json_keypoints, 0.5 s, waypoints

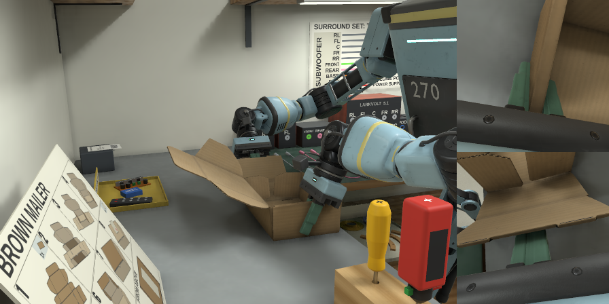R 430 -323 874, 3 81 -59, 100 -4 0, 0. L 444 14 843, 42 -2 -91, -4 -100 0, 9. Base. Camera 819 807 1230, -25 -94 -24, -96 26 -3
{"right": {"points": [426.3, -419.5, 945.5, 420.4, -322.5, 874.4, 440.4, -323.3, 874.4]}, "left": {"points": [394.0, 16.5, 951.7, 443.5, -0.1, 842.7, 444.6, 28.7, 842.6]}, "base": [0.0, 0.0, 0.000]}

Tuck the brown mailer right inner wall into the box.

{"right": {"points": [426.7, -399.5, 970.2, 420.8, -302.6, 898.9, 441.1, -303.4, 899.0]}, "left": {"points": [394.5, 15.0, 951.1, 444.3, 1.8, 842.1, 445.0, 25.8, 842.1]}, "base": [0.4, 0.0, 0.000]}
